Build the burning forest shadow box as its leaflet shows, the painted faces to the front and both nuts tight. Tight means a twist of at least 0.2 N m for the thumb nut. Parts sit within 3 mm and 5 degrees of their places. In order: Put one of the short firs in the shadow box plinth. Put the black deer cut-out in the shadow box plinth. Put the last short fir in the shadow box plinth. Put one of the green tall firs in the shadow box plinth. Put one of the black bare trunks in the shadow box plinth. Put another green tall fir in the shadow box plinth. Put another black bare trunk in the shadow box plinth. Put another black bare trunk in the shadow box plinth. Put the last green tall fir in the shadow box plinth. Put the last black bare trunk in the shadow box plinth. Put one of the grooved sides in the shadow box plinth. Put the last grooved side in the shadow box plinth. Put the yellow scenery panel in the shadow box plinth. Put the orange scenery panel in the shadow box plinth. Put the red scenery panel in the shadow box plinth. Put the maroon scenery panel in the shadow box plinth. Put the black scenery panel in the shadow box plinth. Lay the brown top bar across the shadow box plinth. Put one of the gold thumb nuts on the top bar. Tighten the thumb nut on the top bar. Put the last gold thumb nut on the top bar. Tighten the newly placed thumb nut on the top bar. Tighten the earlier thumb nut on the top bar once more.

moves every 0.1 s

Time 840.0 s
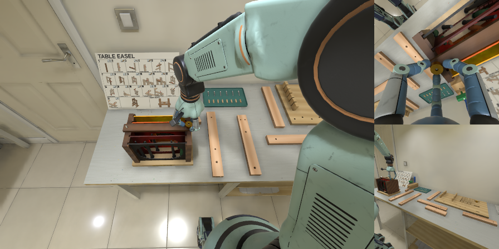C557 R503629334499600499449501586030t500477647i520512647m480512647e537515273

R500500500500488500500
hold
hold
hold
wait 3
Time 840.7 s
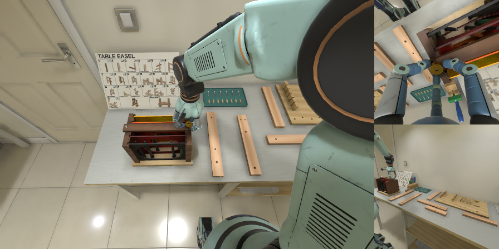C557 R503629334499600499441501580030t500477647i520512647m480512647e537515273

Rt500506500i495497500m505497500
hold
Rt500506499i495497499m505497499
Rt500501499i499499499
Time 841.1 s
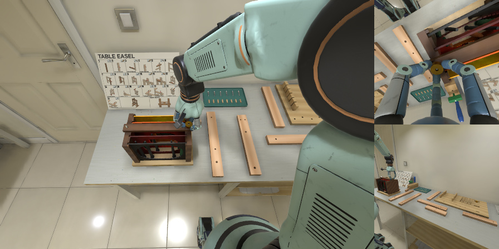C557 R503629334499600499441501580023t500480647i517510647m484509647e537515273

R500500500t500505498i494496497m505497498
Rt500508496i491494495m508496496
Rt500508497
Rt500508497i491494496m508496496
hold
hold
Ri490494496
R500500500
Ri490494495
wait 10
R500500500500502500500
R500500500500507500500
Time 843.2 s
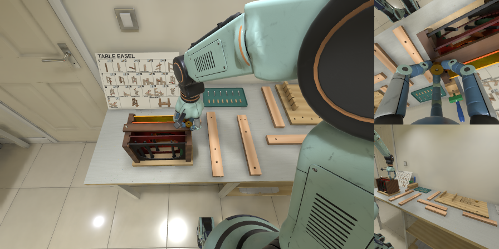C557 R503629334499600498443501582021t500482647i516510647m485509646e537515273

R500500500500510500500
R500500500500511500500
R500500500500511500500
R500500500500511500500i489496495m506494496
